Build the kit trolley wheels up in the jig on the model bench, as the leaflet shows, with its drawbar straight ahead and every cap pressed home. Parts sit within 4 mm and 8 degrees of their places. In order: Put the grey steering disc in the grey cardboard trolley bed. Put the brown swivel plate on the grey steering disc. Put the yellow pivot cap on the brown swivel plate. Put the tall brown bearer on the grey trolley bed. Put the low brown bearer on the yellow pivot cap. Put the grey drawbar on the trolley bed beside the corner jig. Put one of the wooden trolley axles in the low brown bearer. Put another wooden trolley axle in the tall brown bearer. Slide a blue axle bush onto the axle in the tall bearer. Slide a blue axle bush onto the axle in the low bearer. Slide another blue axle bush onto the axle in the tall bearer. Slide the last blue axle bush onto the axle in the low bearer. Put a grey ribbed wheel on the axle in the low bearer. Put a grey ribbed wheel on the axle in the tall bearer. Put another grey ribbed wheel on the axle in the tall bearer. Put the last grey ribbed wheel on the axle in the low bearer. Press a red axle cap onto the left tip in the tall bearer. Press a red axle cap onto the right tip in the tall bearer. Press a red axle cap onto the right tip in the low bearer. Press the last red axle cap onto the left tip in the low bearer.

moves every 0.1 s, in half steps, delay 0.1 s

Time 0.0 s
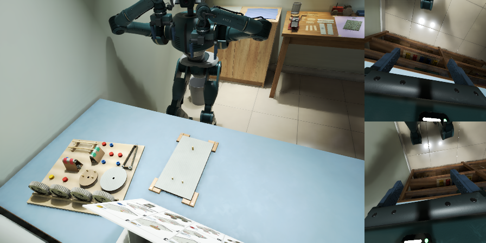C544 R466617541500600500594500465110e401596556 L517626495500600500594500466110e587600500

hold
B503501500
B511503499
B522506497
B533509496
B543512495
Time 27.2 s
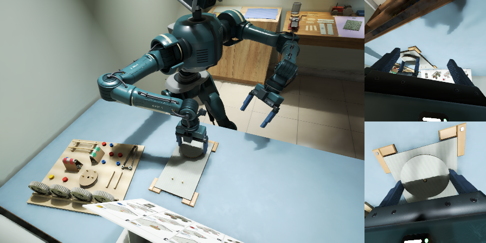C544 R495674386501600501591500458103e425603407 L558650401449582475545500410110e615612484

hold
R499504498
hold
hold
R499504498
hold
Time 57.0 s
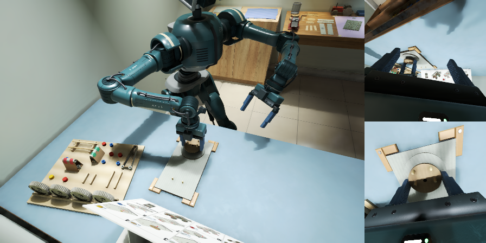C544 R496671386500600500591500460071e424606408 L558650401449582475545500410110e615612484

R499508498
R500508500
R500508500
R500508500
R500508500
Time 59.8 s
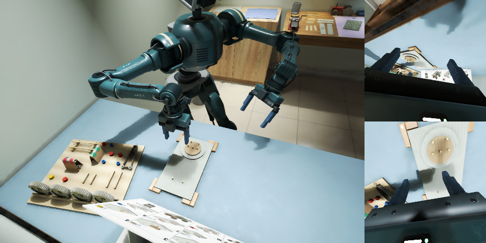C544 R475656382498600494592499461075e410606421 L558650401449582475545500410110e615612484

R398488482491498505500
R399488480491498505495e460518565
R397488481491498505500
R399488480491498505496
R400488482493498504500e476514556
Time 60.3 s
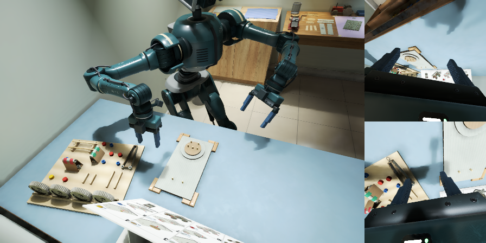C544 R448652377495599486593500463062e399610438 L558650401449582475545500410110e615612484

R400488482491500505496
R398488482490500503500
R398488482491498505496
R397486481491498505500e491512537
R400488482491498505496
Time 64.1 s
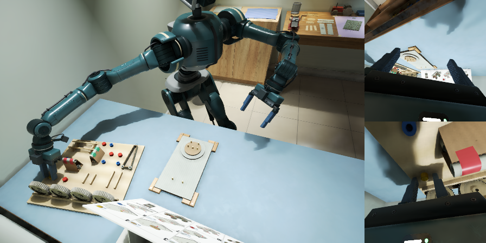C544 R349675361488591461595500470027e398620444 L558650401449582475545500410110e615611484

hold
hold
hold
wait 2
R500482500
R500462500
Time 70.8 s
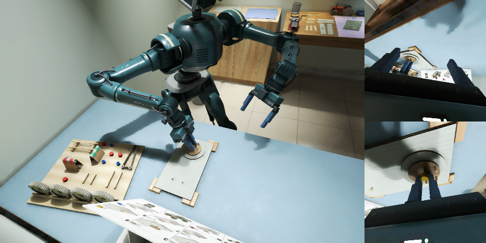C544 R497672385538591483541500591016e408609423 L558650401449582475545500410110e615612484

R500516500
R500518500
hold
R500520500
hold
R500518500
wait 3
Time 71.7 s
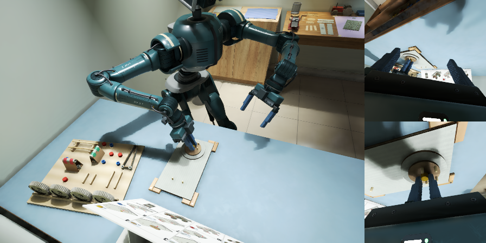C544 R497672385538591483541500591016e408609423 L558650402449582474545500410110e615612484

R500520500
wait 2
R500518500503500501515
R498516501503500501507
R500510500
R497506497
hold
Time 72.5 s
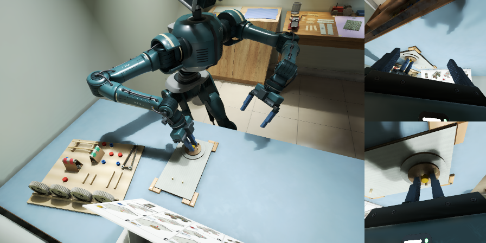C544 R497672386538591484541499591023e408609423 L558650401449582475545500410110e615612484

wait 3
R496488501
R492470501501500502505
R483446499501506502500
R468432498501512504517
R448430496502520508500
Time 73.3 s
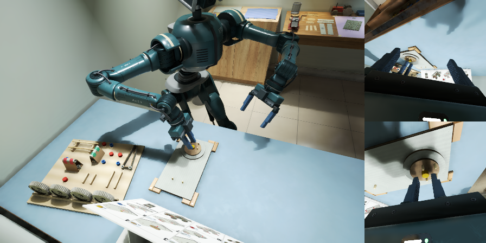C544 R494665385536592483544499590032e405609427 L558650401449582475545500410110e615612484

R432438490505526509508
R417458489509530508500
R404476489511530507504
R396490489511532507500
R393496488510532505504e478512555
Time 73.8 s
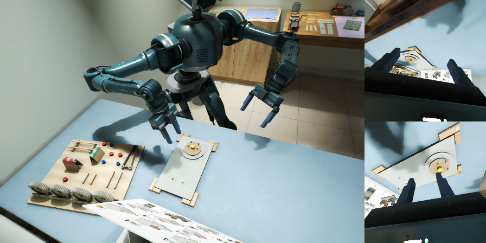C544 R473652383526595481564498577049e399610439 L558650401449582475545500410110e615612484

R395498488510530505500
R396498489510530505504
R396496489511532507500e489508537
R398496489508532506504
R398496489508532506500
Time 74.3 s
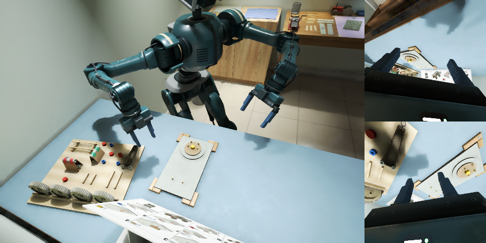C544 R445651380516597484584495555061e395613451 L558650401449582475545500410110e615611484

R396498491510530505505
R398496489510530505500e497500511
R396496489510532505504
R396494489511532507500
R396494489511532507504
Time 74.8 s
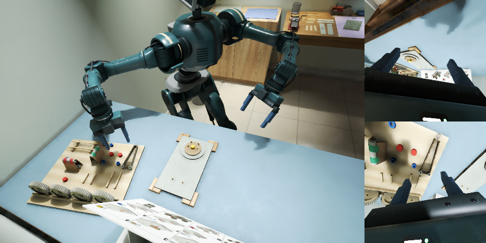C544 R418650377509599489596495528070e394611454 L558650401449582475545500410110e615612484

R398494489508530506500
R398494489508530506504e503494484
R396494489508532506500
R398498489510532505500
R405514491508528506500
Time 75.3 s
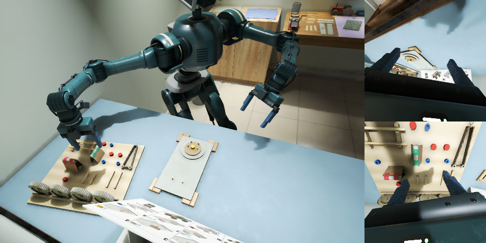C544 R390649375502600497600498500078e395609449 L558650401449582475545500410110e615612484

R415532490506524504500
R430546491501518504500
R447550492499512503505
R463542495499508503500
R476528497501506502500
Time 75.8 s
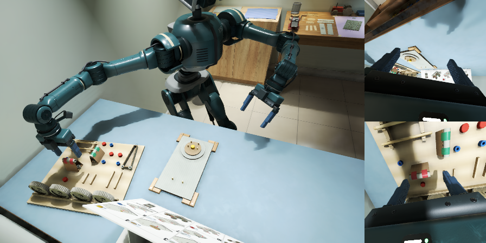C544 R372658373500600500598500482083e397608443 L558650401449582475545500410110e615612484

R489514497500504500497
hold
hold
hold
hold
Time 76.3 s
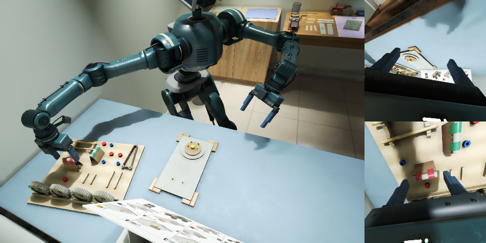C544 R369661372500600500598500480080e398608442 L558650401449582475545500410110e615612484

hold
R500512500
R500522500
R500528500
R500526500
R500516500
hold
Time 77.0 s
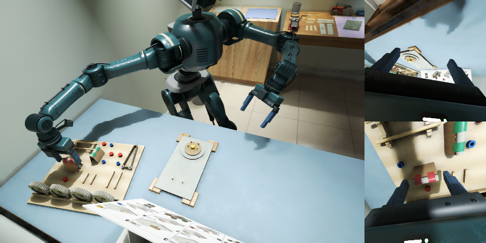C544 R369667373500600500598500480080e398609442 L558650401449582475545500410110e615612484

hold
hold
R500500500500500500492
hold
hold
R500500500500500500492
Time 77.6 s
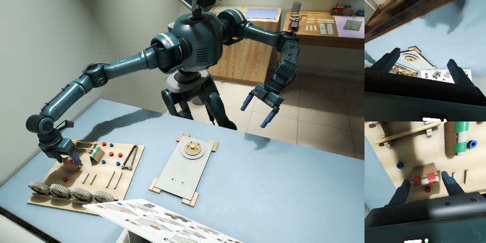C544 R369667372500600500598500480072e398609442 L558650401449582475545500410110e615612484

hold
R500500500500500500492
hold
R500500500500500500492
hold
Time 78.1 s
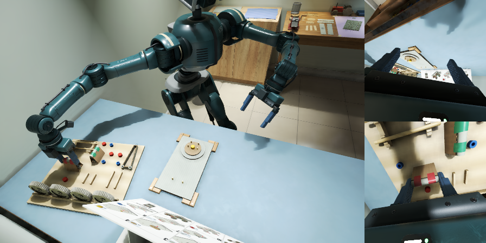C544 R369667372500600500598500480056e398609442 L558650401449582475545500410110e615612484

hold
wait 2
R500486500
R500468500
R500448500
R506438498e499496498
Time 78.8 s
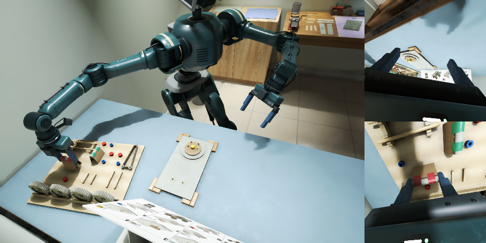C544 R369661372500600500598500480056e397608442 L558650401449582475545500410110e615612484

R523446495
R544462492501502502500
R565480486500504500500
R578494481500506500500
R586500481
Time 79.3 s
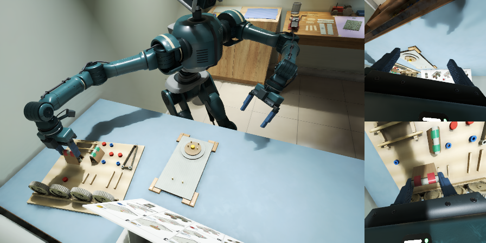C544 R382652370499600500597501477056e397608443 L558650401449582475545500410110e615612484

R589502482499504498500
R589502482499506498500
R586502481501506497500
R586500481502506499500
R586500481500506500500
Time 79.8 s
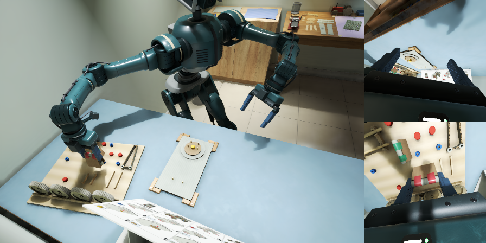C544 R405652365500600500596501472056e399608439 L558650401449582475545500410110e615612484

R584500481
R584500481499504498500
R584502479499506498500
R586502479500506500500
R586500481500506500500
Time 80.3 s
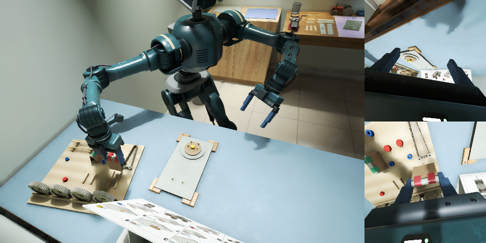C544 R428653360500600500595500468056e403607430 L558650401449582475545500410110e615612484

R586500481
R584500481500504500500
R584500481500506500500e532492456
R586500481499506498500
R586502481499506498500
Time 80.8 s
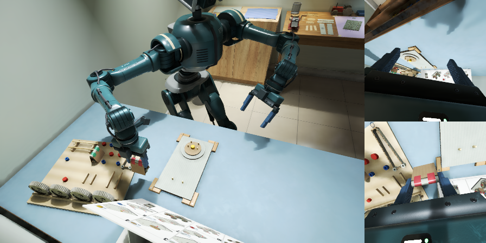C544 R451652355500600500593500463056e412606418 L558650401449582475545500410110e615612484

R586502481e544492454
R586502481500504500500
R581510484500504500500
R572520487500504500500e542500468
R556532492 Le500506500
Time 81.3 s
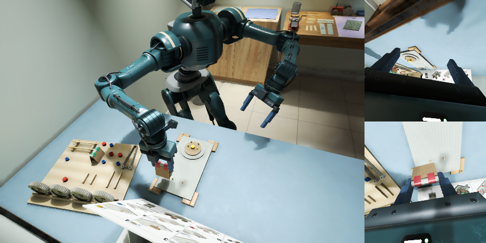C544 R472655351500600500591501460056e424605408 L558650401449582475545500410110e615611484

R541540497e520502485
R525538500
R515522501
R507516502
R504506501
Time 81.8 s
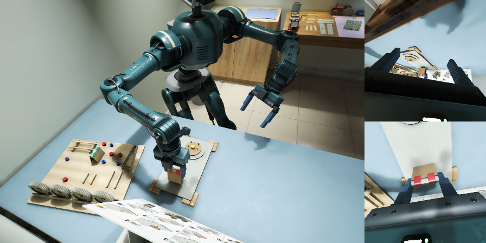C544 R479663350500600500591500459056e428606405 L558650401449582475545500410110e615611484

hold
hold
hold
R499500498500502500500
hold
R499500496
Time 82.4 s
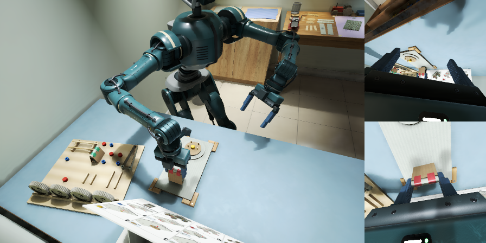C544 R479663350500600500591500459056e428606405 L558650401449582475545500410110e615611484

R499500496
R499500496499502498500
R499502498
R499504498
R499506498
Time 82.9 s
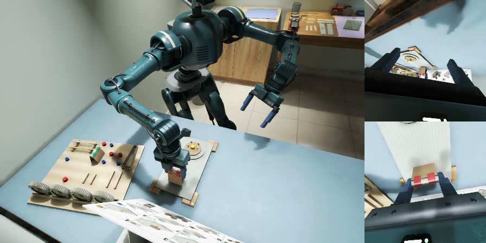C544 R479663350501600500591499458056e428607405 L558650401449582475545500410110e615611484

R500506500
R500508500
R497508499
R499506498
R497506499
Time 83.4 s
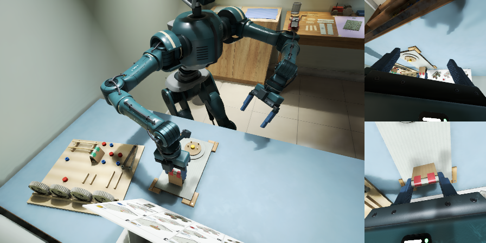C544 R479665350501600500591499458056e428607405 L558650401449582475545500410110e615611484

R497508499
R497508499
hold
R499504498
R499504498
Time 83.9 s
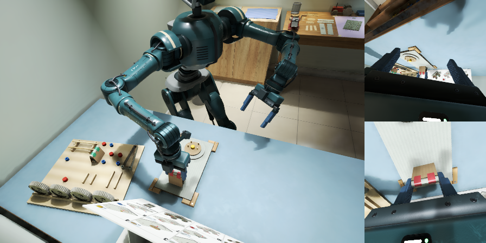C544 R479666350501600500591499458056e428607405 L558650401449582475545500410110e615611484

hold
hold
hold
R497502499500500500522
hold
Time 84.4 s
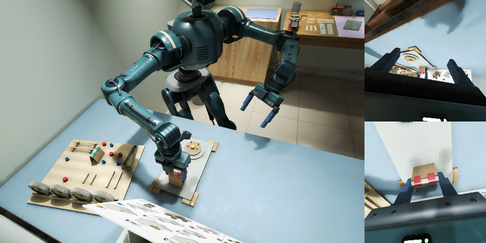C544 R479666349501600500591500458060e428607405 L558650401449582475545500410110e615611484

R500500500
hold
hold
hold
R500484500
R501464502
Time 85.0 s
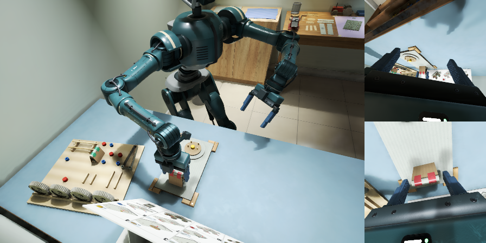C544 R479666349501600500591500458078e428607405 L558650401449582475545500410110e615611484

R495446504500502500500
R485440507500508500500
R459454515500518500500
R432478524501528502504
R415492529500534500500
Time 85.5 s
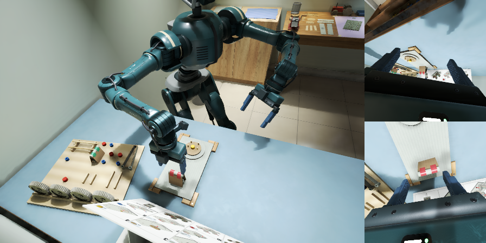C544 R473654352501600500587499450079e422605409 L558650401449582475545500410110e615611484

R412494533500536500497
R412496533500536500500
R414496532501536502500
R414498534501536502500
R414498534500536500500
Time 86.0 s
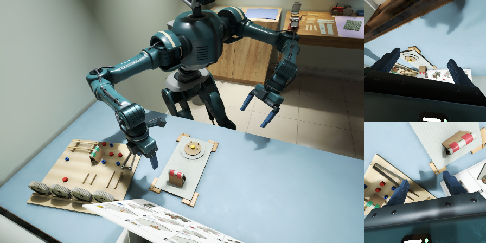C544 R450652360500600499566500425079e407603424 L558650401449582475545500410110e615611484

R416500533500536500500e462500558
R420502532500536500500
R426504532500536500500
R430504531500536500500
R430506531502536499500e479502547
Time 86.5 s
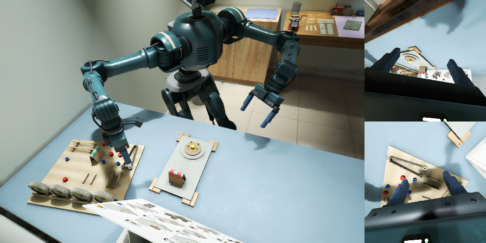C544 R429653369500600499537499407079e399602439 L558650401449582475545500410110e615611484

R429506529502536499500
R431506528500534500500
R429508529500536500500
R431508528500536500500
R431508528500536500500e491504537
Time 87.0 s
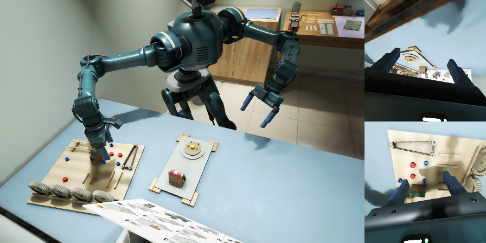C544 R410655376500600499505499400079e395602451 L558650401449582475545500410110e615611484

R433508528501534502500
R435510527501534502500
R447522523500526500500
R461536517500514500500
R478538509500506500500
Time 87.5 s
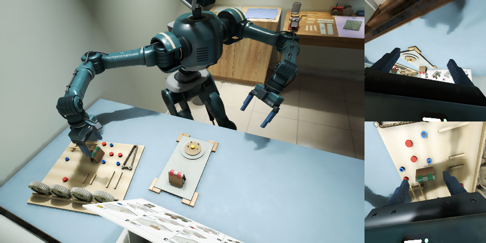C544 R395659383500600499477500403079e393603459 L558650401449582475545500410110e615612484

R487532504
R494518502
R498506501
hold
hold
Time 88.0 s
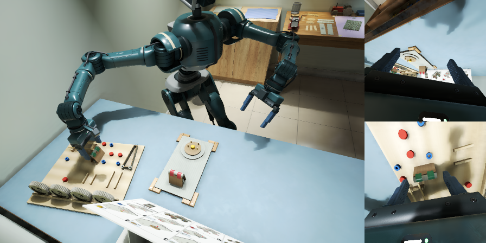C544 R392664384500600500476500403079e393603459 L558650401449582475545500410110e615612484

R498510501
R498522501
R498528501
R498526501
R498514501
R498504501
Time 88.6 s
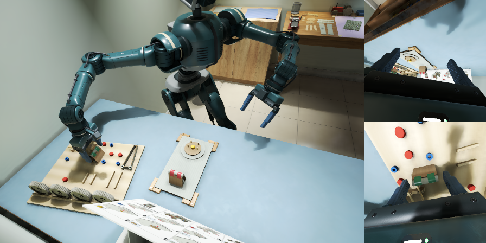C544 R391670384500600500476500403079e393604459 L558650401449582475545500410110e615612484

hold
hold
R500500500500500500492
hold
R500500500500500500492
hold
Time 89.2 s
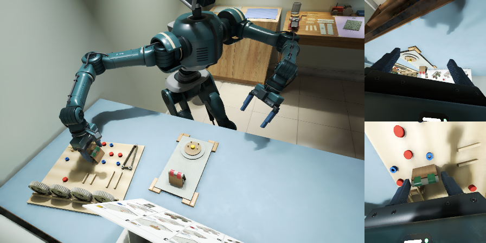C544 R391670384500600500476500403067e393604459 L558650401449582475545500410110e615612484

R500500500500500500492
hold
R500500500500500500492
hold
hold
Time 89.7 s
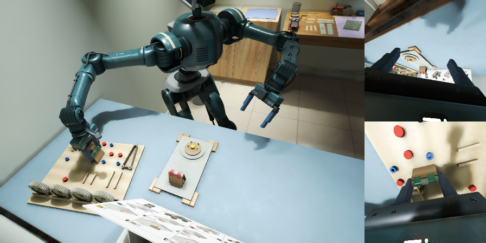C544 R391670384500600500476500403056e393604459 L558650401449582475545500410110e615612484

hold
R500486500500500500492
R500468500
R502450499
R506440500500498500500
R520444502500490500500
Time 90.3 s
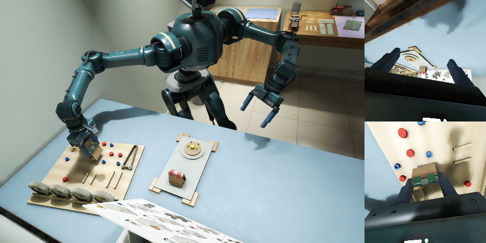C544 R392660384500600499476499403056e393602459 L558650401449582475545500410110e615612484

R535458505500484500500
R552478506500476500500e499502503
R565492506502472499500
R569498505502470499500
R569498507502470499500
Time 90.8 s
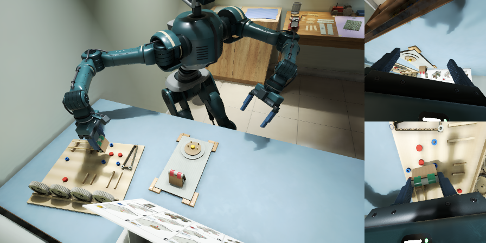C544 R406654386500600500498500400056e393601460 L558650401449582475545500410110e615611484

R569496507500468500500
R569496507500468500500e502506487
R571496505500470500500
R571496505500470500500
R569498507502470499500
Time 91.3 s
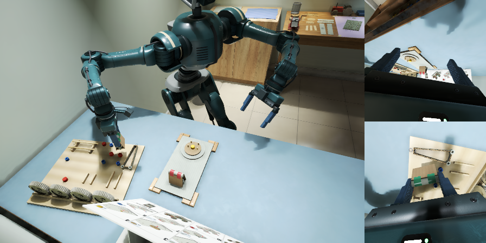C544 R424653388499600500526500403056e394602456 L558650401449582475545500410110e615611484

R567498506501468497500
R569496505499468498500
R569496505500470500500e508508466
R568498508500470500500
R568498508502470499500
